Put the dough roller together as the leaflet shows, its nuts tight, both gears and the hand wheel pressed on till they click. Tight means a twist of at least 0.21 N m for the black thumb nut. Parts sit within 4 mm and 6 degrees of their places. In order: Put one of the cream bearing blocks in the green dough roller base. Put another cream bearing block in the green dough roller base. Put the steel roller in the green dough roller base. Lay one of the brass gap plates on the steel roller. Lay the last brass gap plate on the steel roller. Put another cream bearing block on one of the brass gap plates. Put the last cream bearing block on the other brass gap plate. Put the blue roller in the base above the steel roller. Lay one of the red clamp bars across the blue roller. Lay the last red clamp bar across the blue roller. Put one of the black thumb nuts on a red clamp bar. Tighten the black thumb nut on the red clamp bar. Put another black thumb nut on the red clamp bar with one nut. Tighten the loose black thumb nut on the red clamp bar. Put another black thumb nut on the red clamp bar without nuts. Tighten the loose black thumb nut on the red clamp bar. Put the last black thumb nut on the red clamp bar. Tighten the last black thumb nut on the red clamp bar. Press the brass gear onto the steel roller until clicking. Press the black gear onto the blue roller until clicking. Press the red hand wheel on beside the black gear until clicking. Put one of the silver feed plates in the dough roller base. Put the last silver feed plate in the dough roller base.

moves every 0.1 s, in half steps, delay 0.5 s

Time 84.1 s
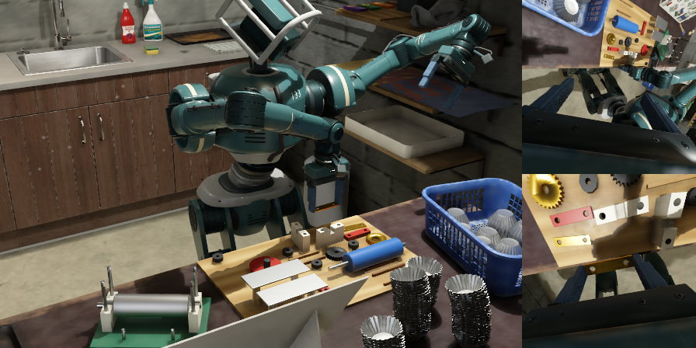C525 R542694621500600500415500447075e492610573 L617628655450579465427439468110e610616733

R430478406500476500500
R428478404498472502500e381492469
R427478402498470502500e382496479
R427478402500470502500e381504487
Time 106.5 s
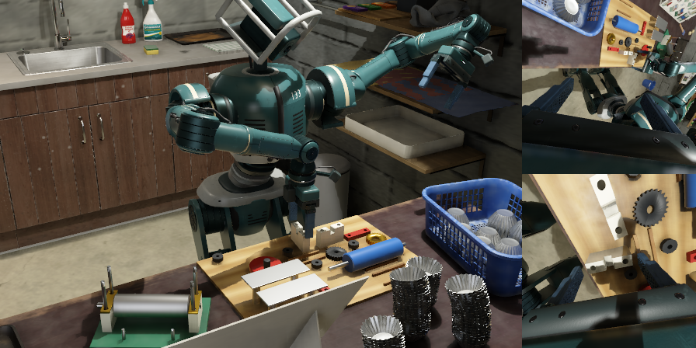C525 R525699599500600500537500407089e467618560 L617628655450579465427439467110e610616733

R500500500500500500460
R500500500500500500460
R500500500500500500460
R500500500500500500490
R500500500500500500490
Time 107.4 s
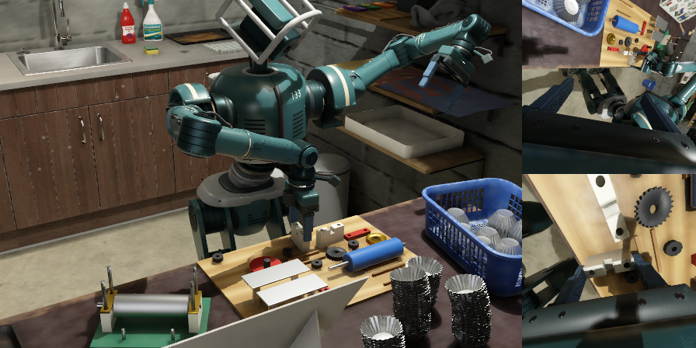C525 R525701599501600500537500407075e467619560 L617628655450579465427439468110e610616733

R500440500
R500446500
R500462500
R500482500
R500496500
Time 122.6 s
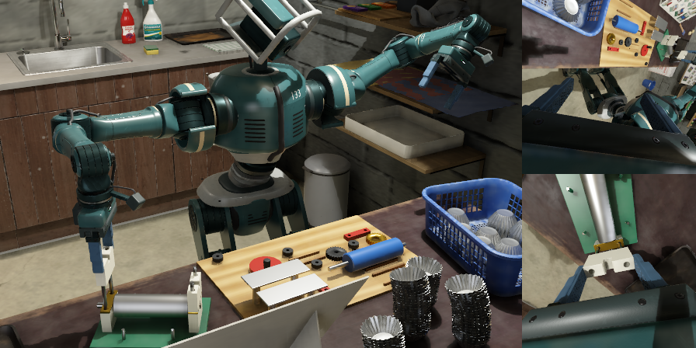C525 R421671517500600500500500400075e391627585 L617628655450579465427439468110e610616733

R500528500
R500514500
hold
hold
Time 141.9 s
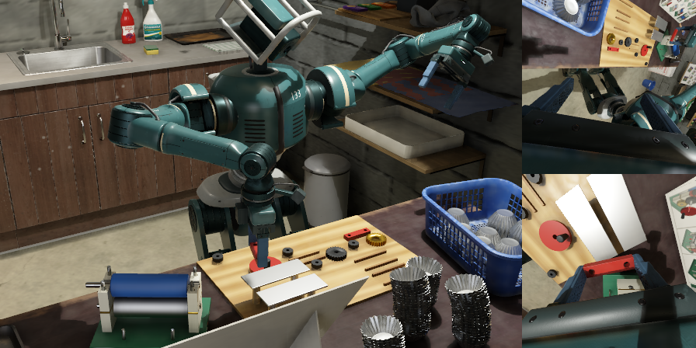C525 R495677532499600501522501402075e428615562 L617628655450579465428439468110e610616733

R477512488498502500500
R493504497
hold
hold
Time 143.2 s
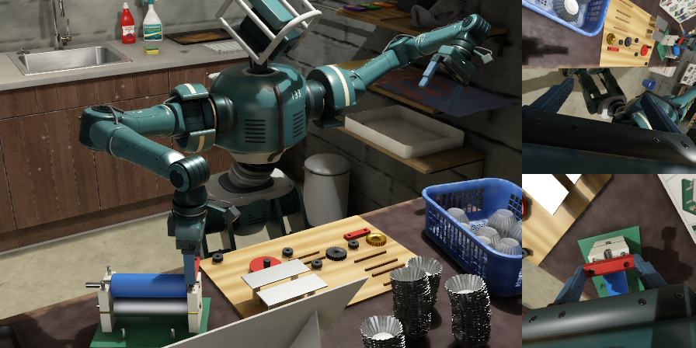C525 R465678517498600501499501400075e412618568 L617628655450579465427439468110e610616733

hold
R500516500
R500528500
R498524500
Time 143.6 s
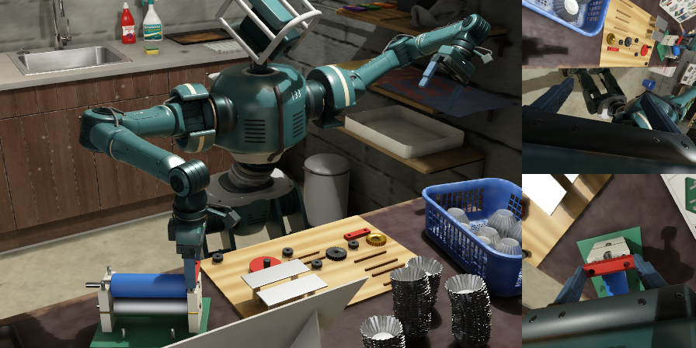C525 R465680517498600501499501400075e412619568 L617628655450579465427439468110e610616733

hold
hold
R500502500500500502514
hold
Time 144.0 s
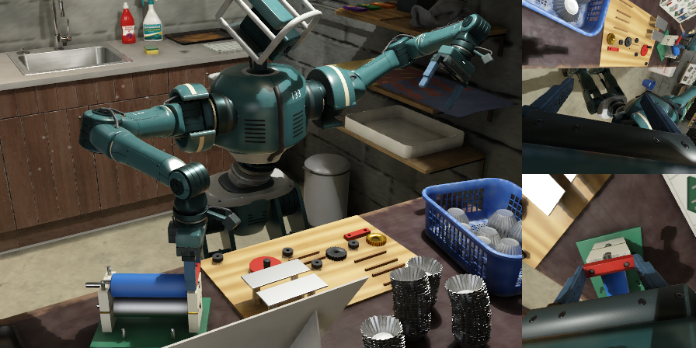C525 R465683517498600501499501400075e412620568 L617628655450579465427439468110e610616733

hold
hold
R500484500
R500458502
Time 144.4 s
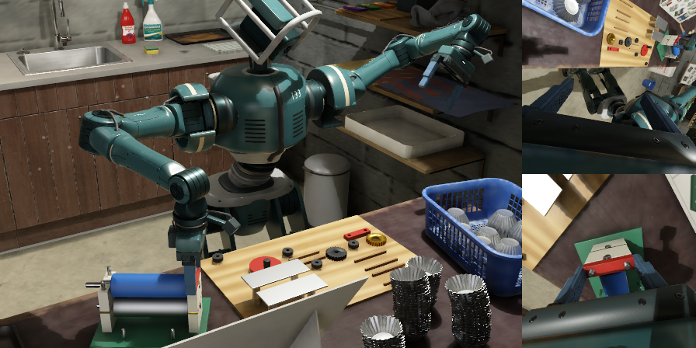C525 R465684517498600501499501400080e412621568 L617628655450579465427439468110e610616733

R515432513500496500500
R535418534502492500500
R560430555502480500500
R578458572500466500500e522470498
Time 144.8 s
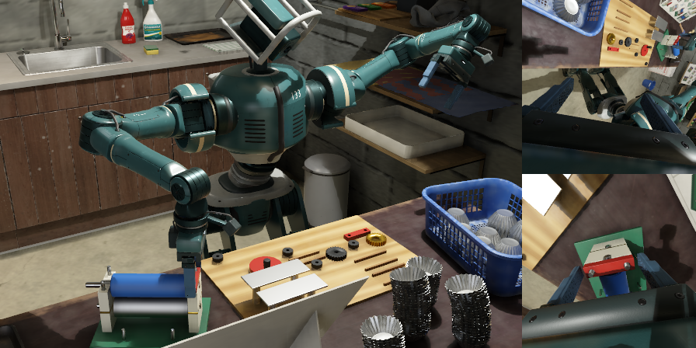C525 R465683517498600501499501400089e412620568 L617628655450579465427439468110e610616733

R588488580500454500500e531476492
R593508585502448500500e538484486
R591522586502444500500e545492483
R590530584502442498500e553494481
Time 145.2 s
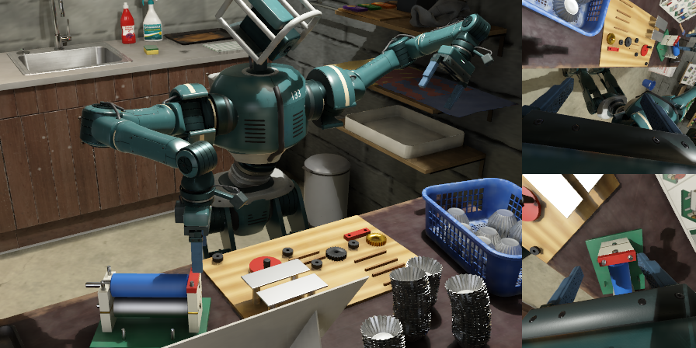C525 R470669522498600501504501400089e413617568 L617628655450579465427439468110e610616733

R590534584502440498500
R588534582502438498500
R588536584502436500500
R590534584502436500500
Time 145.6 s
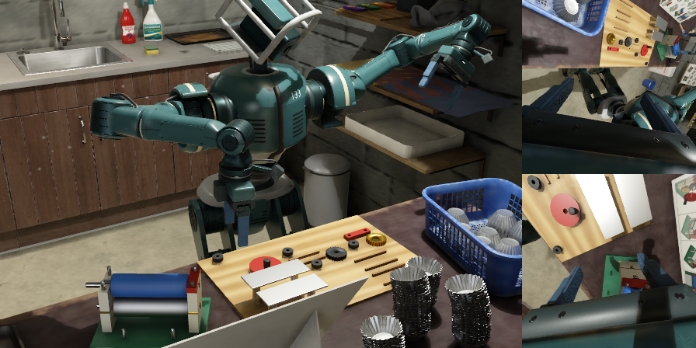C525 R491668541498600500543501410089e422611566 L617628655450579465427439468110e610616733

R590534582502436498500e594504489
R588534580502436498500
R588534582502438498500
R590534584502438498500
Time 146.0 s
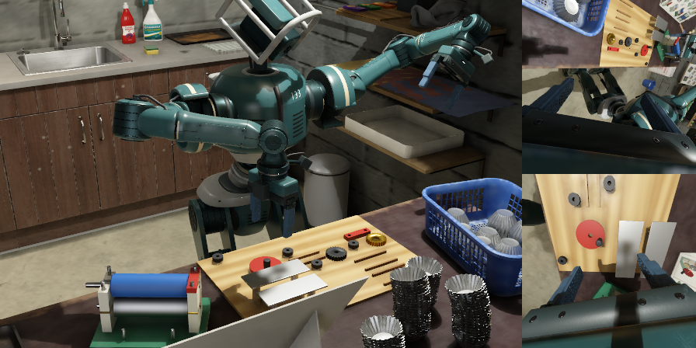C525 R510675559498600500579502438089e437612561 L617628655450579465427439467110e610616733

R588534582500440498500
R588532582500444498500e608516527
R588534580500446498500
R588534582500448498500
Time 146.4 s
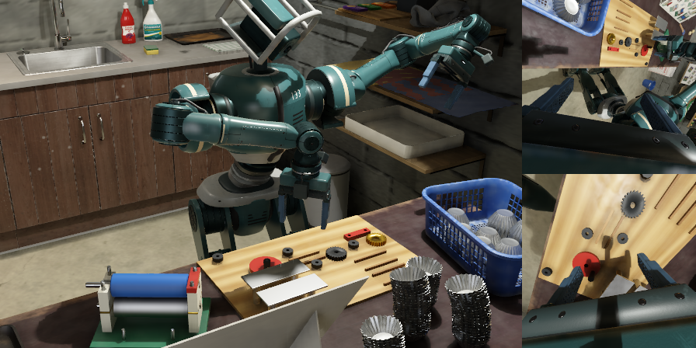C525 R527682575499600500597501476089e453613560 L617628655450579465427439467110e610616733

R581532578500456498500
R570526563500464498500
R549518543500476500500
R522508520
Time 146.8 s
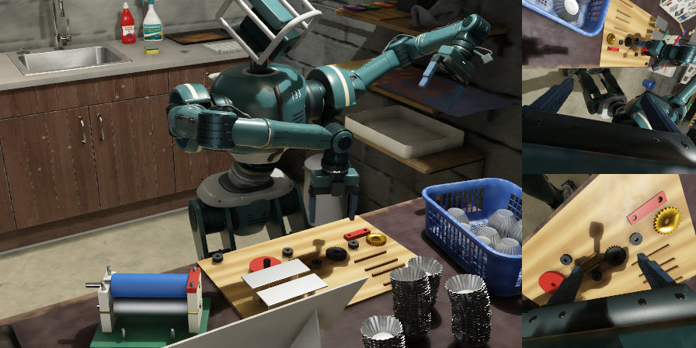C525 R549690595499600500597501525089e482618565 L617628655450579465427439467110e610616733

hold
R500498498502500498500
hold
R500500498
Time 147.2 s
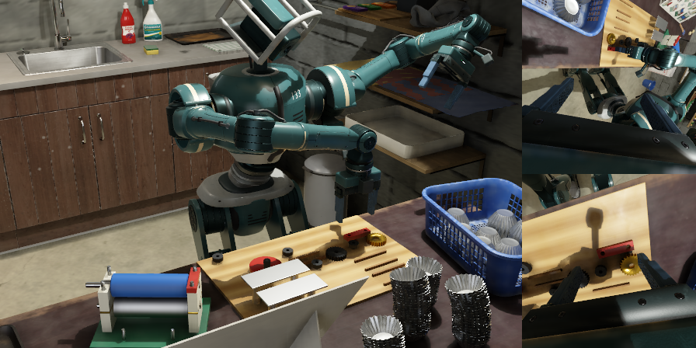C525 R563695608500600500587500549089e497623573 L617628655450579465427439467110e610616733

R500514498
R500538498
R502552500
R502556500
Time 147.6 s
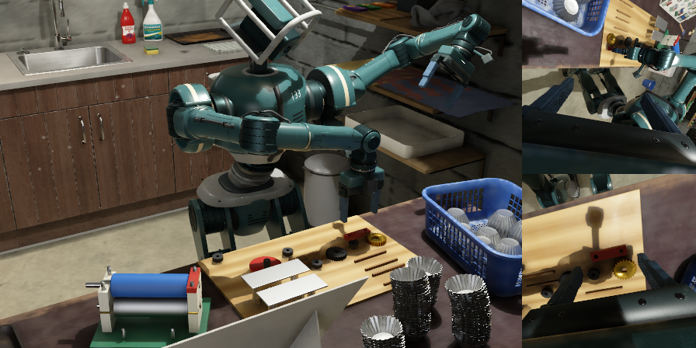C525 R564695610500600501586500551089e500624575 L617628655450579465427439468110e610616733

R500546500
R500534498
R500520498
R500508500
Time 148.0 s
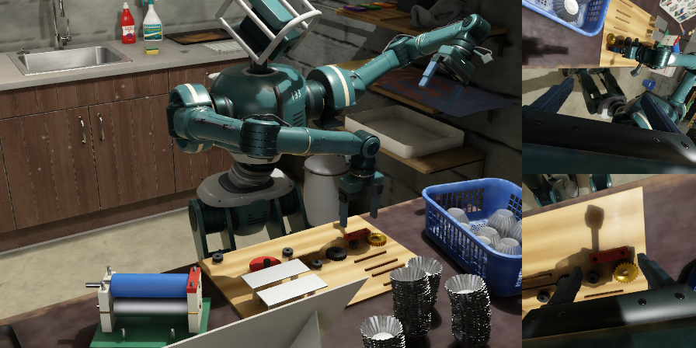C525 R564701609500600501586500551089e500626575 L617628655450579465427439468110e610616733

hold
hold
R500500500
R500500500500500500460
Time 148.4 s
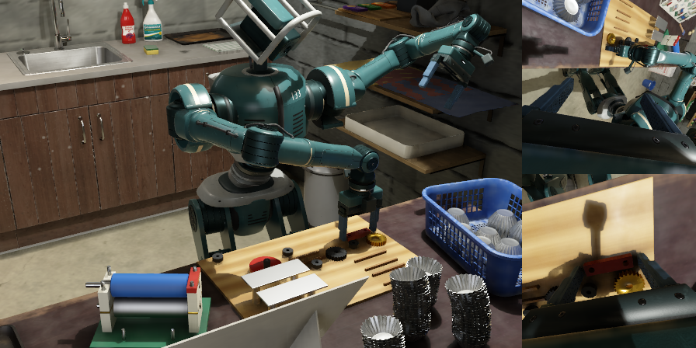C525 R564710609500600501586500551089e501632575 L617628655450579465427439468110e610616733

R500500500500500500460
R500500500500500500460
R500500500500500500460
R500500500500500500490
R500500500500500500490
R500492500500500500490
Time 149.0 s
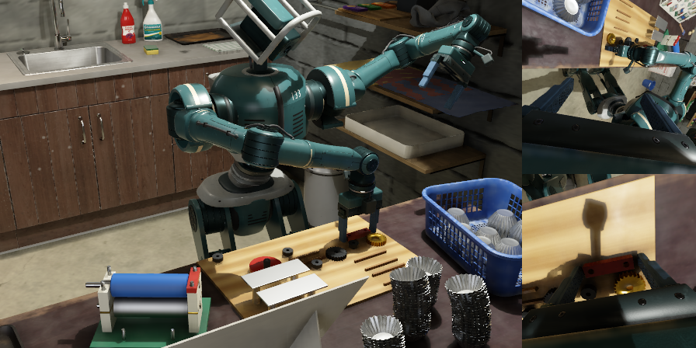C525 R564710609500600501586499551089e501632575 L617628655450579465427439468110e610616733

R500476500
R500458500
R500444498
R500442500
R500446500
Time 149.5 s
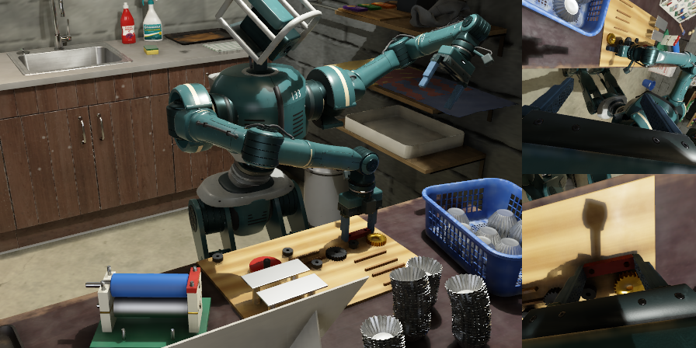C525 R564710609500600501586499551075e501632575 L617628655450579465427439468110e610616733

R500462500
R500482500
R500496500
hold
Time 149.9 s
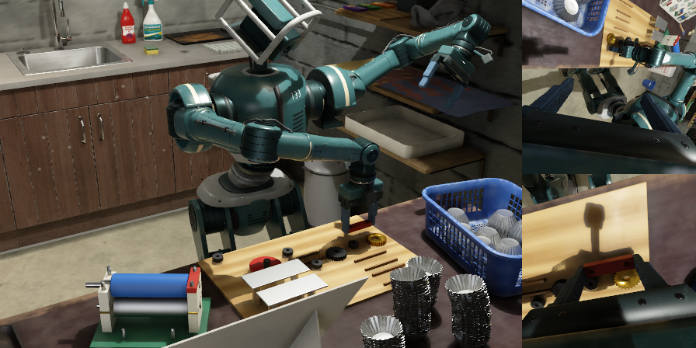C525 R564700609500600501586499551075e500627575 L617628655450579465427439468110e610616733

hold
R472496481500510500500
R441490463500520500500e444474464
R416486446500528500500e419470453
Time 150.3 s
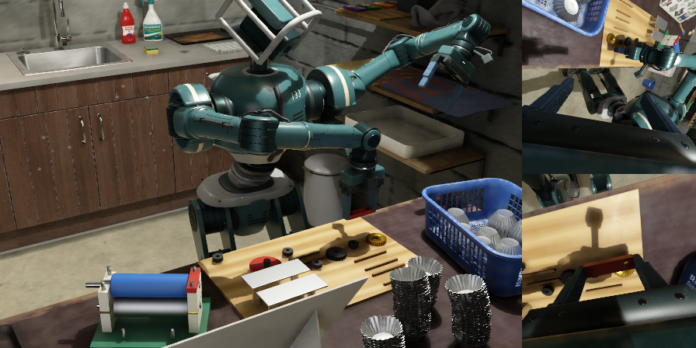C525 R564694609500600501586500551075e499624575 L617628655450579465427439468110e610616733

R402484438500534502500
R397484435500538502500
R395484433500542502500
R395484433500544502500
R395484433500544502500
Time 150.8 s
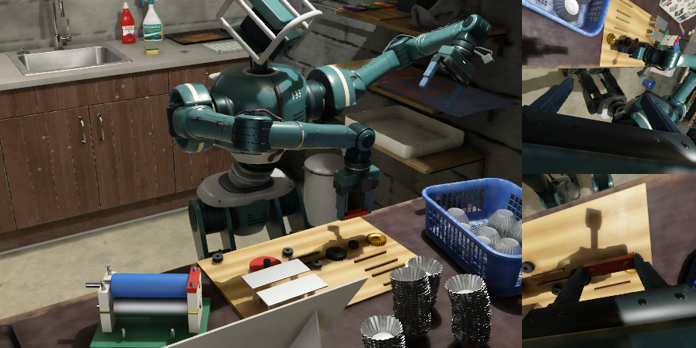C525 R558693605501600501589499545075e493622571 L617628655450579465428439468110e610616733

R395482433498546502500e376486494
R397484435498548502500e378488504
R395482433500550502500e376496515
R394484432500550502500e378504523
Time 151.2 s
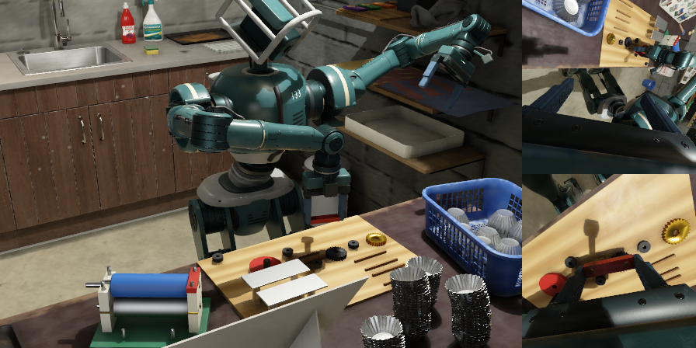C525 R537689592501600501598499519075e470617561 L617628655450579465428439468110e610616733

R397484433500550500500e384510532
R395484433500550502500
R395484433498550502500
R394484432498550502500
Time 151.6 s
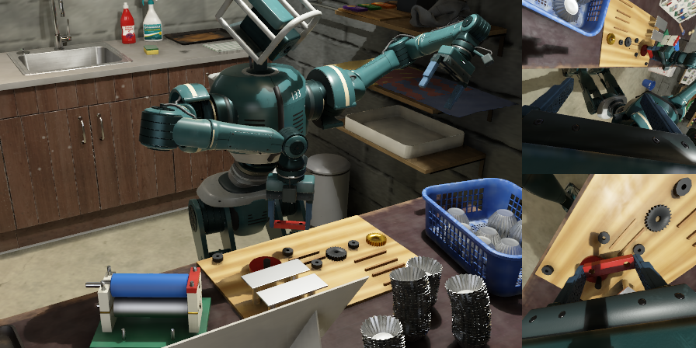C525 R514686578500600500599500484075e444615559 L617628655450579465428439468110e610616733

R394482432500550502500
R397482433500550502500
R397482433498548502500e446518544
R395484433498546502500e453514542
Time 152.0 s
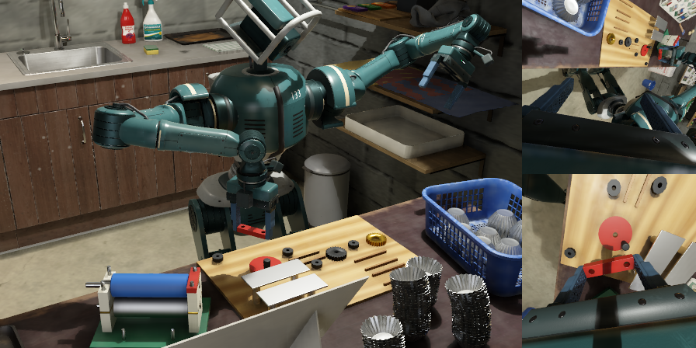C525 R492682564500600501586500449075e418617566 L617628655450579465428439468110e610616733

R395484433500546502500
R394484432500544502500
R396484431498542500500
R397486433498540500500
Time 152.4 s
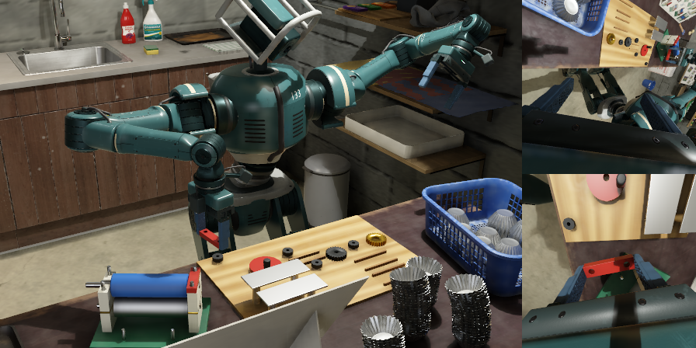C525 R470679549500600501562501421075e400623576 L617628655450579465428439468110e610616733

R397490435498536502500
R406496439498530502500
R429508453498520502500
R455516470500510502500
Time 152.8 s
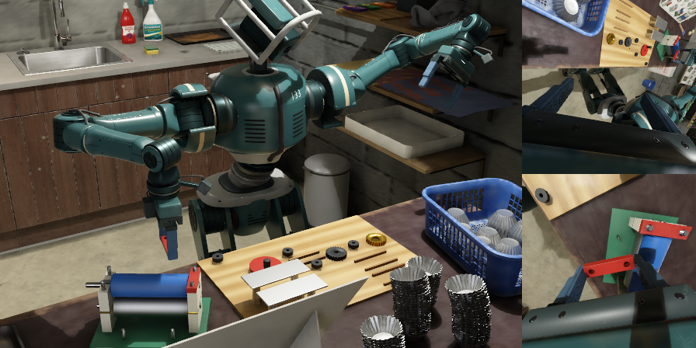C525 R447675535500600501532501405075e392627584 L617628655450579465428439468110e610616733

R478512484500504502500
hold
R500500498498500500500
R502500500
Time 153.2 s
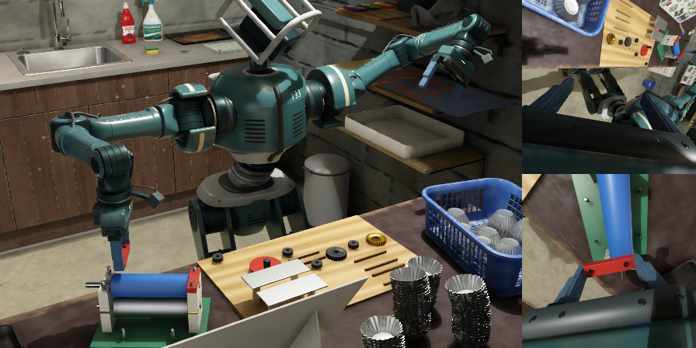C525 R426674522500600501505501400075e389629586 L617628655450579465428439468110e610616733

hold
hold
R502506498
R502510498500502500500
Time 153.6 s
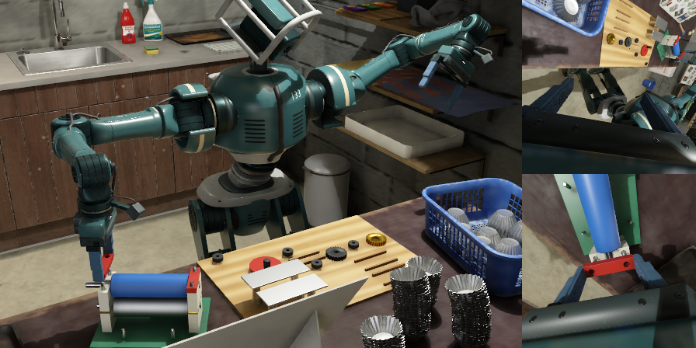C525 R420676518499600501500501400075e390629585 L617628655450579465427439468110e610616733

R502512498
R502512500
R500512500
R500510500
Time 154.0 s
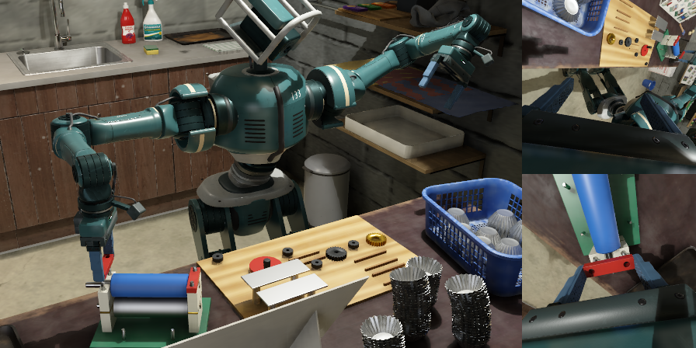C525 R420676518499600500500500400075e390629585 L617628655450579465427439468110e610616733

R500506500
hold
hold
R500514500
